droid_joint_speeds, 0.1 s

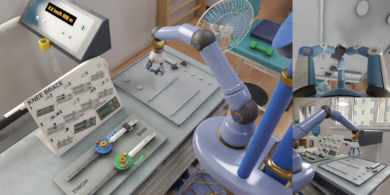R joints 6 44 -8 77 7 60 3, 608 -104 76, 0 0 -100, 95 -31 0, 29, tips 0 -25 132, 18 11 132, -18 11 132. Torso joints 540. Base. Camera -133 875 1138, 44 -53 -72, -76 -65 1

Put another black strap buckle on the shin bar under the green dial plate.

[-0.37, -0.36, -0.15, 0.61, 0.09, -0.24, 0.81, 0.90, 0.000, 0.000, 0.000, 0.000, 0.000, 0.000, 0.000, 0.000, 0.000, 0.000, 0.000, 0.000, 0.00]
